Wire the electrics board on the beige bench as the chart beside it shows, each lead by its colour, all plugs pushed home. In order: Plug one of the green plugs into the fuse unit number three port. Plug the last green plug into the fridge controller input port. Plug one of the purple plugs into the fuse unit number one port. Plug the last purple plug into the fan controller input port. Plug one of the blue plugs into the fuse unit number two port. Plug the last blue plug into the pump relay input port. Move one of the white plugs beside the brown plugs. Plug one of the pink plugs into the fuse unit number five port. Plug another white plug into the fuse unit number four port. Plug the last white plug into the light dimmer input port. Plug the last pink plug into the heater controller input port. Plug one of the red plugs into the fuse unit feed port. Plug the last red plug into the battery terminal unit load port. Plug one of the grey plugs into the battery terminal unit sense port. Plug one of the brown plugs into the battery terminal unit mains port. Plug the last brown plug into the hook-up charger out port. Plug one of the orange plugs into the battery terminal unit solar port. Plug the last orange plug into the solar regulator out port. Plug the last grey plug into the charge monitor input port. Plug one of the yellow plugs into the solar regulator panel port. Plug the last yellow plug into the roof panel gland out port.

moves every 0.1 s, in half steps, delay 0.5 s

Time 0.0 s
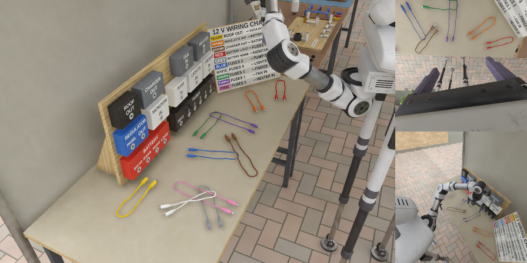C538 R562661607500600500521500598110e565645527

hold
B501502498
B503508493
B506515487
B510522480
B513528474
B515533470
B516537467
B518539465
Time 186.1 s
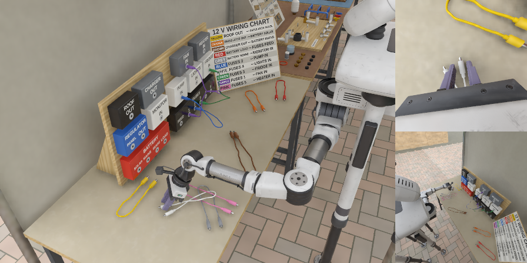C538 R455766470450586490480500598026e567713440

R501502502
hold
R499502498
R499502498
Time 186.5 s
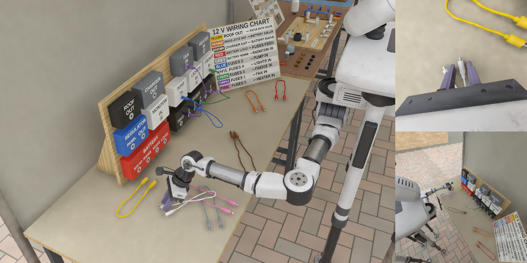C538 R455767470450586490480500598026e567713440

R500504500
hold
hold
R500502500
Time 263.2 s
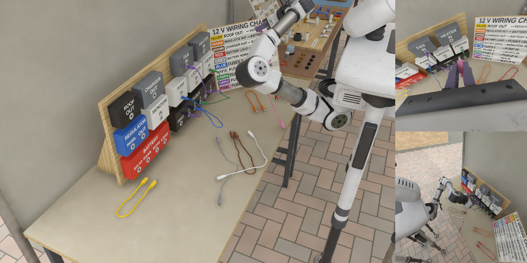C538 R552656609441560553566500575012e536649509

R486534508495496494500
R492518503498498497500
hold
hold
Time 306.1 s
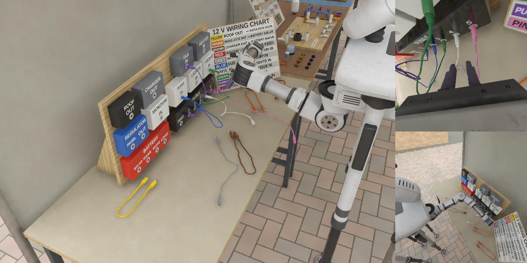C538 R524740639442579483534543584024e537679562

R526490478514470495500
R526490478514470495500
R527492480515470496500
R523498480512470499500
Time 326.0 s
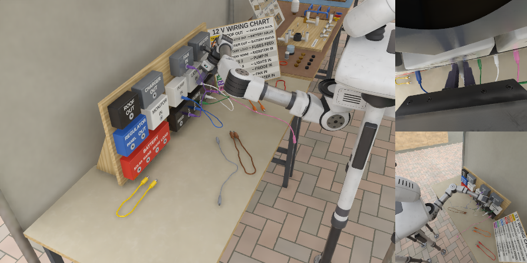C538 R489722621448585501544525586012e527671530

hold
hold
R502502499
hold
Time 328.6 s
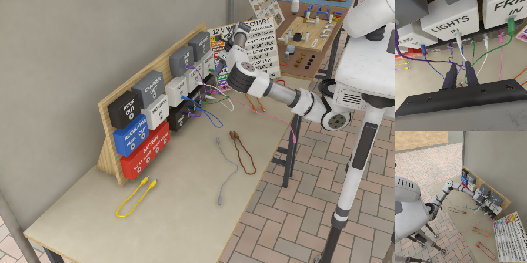C538 R512708614453588500535519592018e530660524

R548510494508466494500e498508511
R545510494508468494500
R545510494508468494500
R547510492506468495500
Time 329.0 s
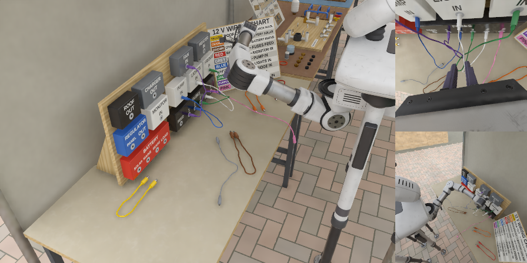C538 R522710612460591493512513598018e531660528

R548508494508468497500
R546508495509468496500
R542510493508466497500
R537514492503466498500
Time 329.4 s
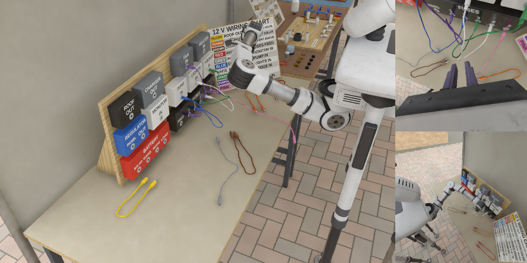C538 R531712611465593490491507599018e531661529

R532518493502466499500
R531520494502466499500
R528520494502466499500
R528518494500466497500
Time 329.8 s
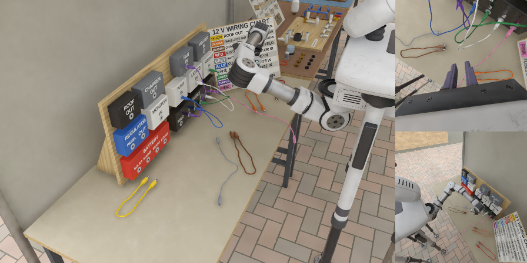C538 R541713610470595488468502595018e531661531

R527518492500468497500
R527520492500468500500
R527520492500466500500
R528520494502466499500
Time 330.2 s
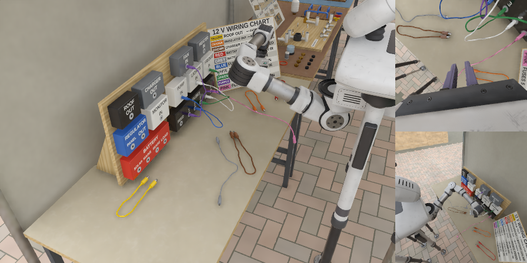C538 R549717608475595483445500583018e532660533

R530520493502466499500
R528520491500466500500
R527520492502466499500
R528520494502466499500
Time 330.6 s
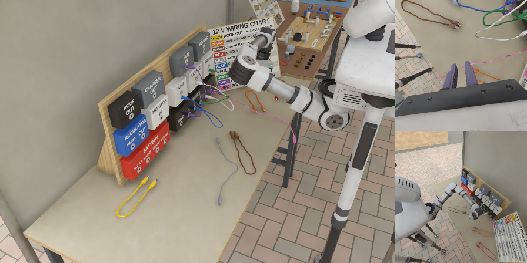C538 R554721606481596478426501567018e532661536

R530518493502466499500e495512504
R528518494500468500500e488530504
R528520494500468500500e488532504
R528520494502466499500
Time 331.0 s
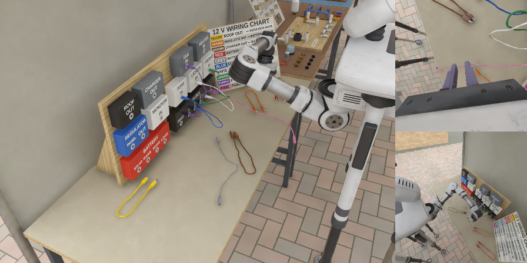C538 R561726605487596474411501545018e532661537

R528520494502466499500
R527520492500466500500
R528520494500466500500
R528520494502466499500
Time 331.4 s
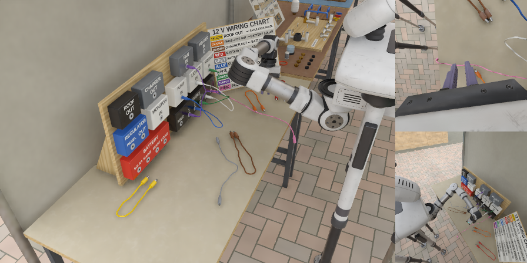C538 R567730603495596472402500519018e531666538

R528522491503466500500e494514495
R528522491501466502500e488532497
R530526490500466500500e488536497
R532530489500466500500
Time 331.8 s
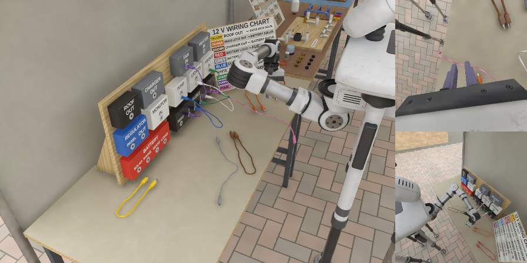C538 R573734602502596473400501496018e530666538

R533532488500468500500
R535530486500468500500
R535532486500466500500
R533534488500466500500
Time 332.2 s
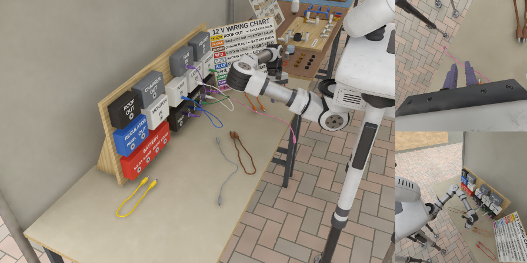C538 R579739600508596475404500471018e529669538

R535534486500466500500
R535530486500466500500
R530526487500470500500
R524520492502478499500
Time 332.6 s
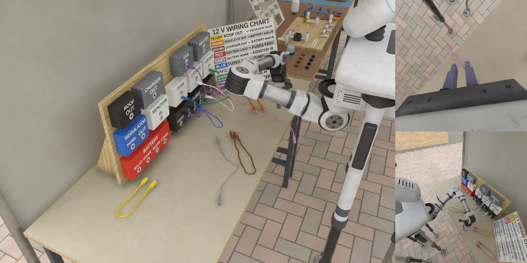C538 R586746597514596477415500448018e528672537

R516514495502486499500
R506506498500494500500
hold
hold
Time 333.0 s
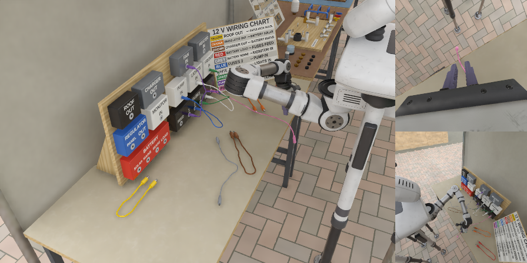C538 R593753594519596481431499428018e528673537

R500500500
R498502501500498500500
R497506502500496500500
R494510505500496500500
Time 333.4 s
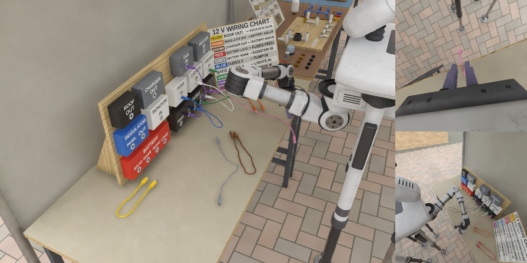C538 R597756593521596484440500420018e528673537

R494512505500494500500
R495510504500494500500
R495510504500496500500
R494510505500496500500
R494510505500494500500
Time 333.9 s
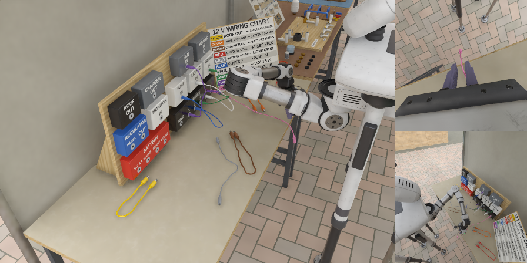C538 R597756593521596484441500419018e528674537

R495510504500494500500
R495510504500494500500
R494508505
R494508505500496500500
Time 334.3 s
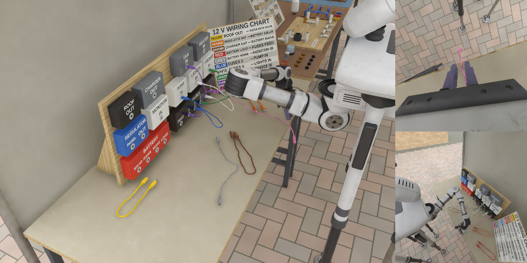C538 R595759594522596485444500417018e527675537

R494508505500494500500
R495508504
R497510502500496500500
R498510504
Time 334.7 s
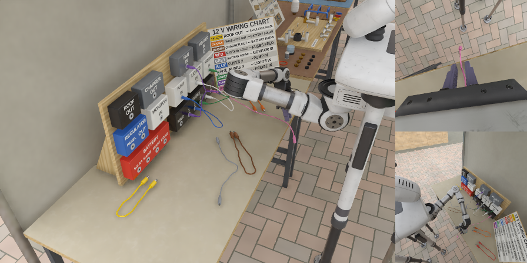C538 R594761595523596486448500415018e527676537

R500512503
R500512500
R500512500
R501512502
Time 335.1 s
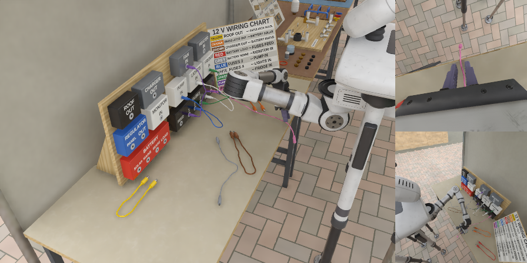C538 R593763596523596487450500413018e527677537

R501510502
hold
R500502500
R499502498
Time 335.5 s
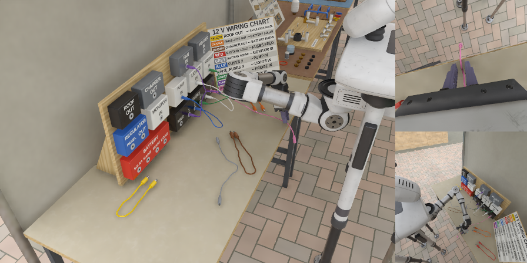C538 R593765597523596487451500413018e527678537

R499504498
hold
R500502500
R500502500
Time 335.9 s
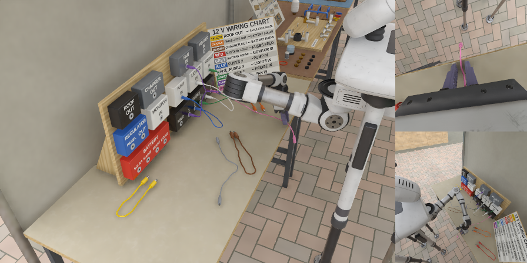C538 R593767597523596487451500413018e527679538

R500502500
hold
hold
R500500500500500500482
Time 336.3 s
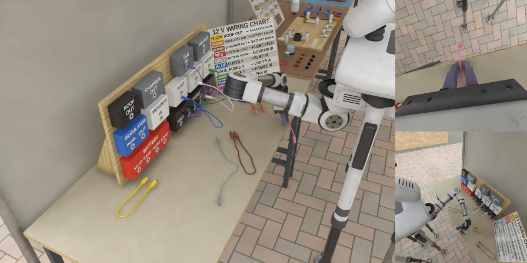C538 R593768597523596487451500413018e527679538

hold
hold
hold
hold
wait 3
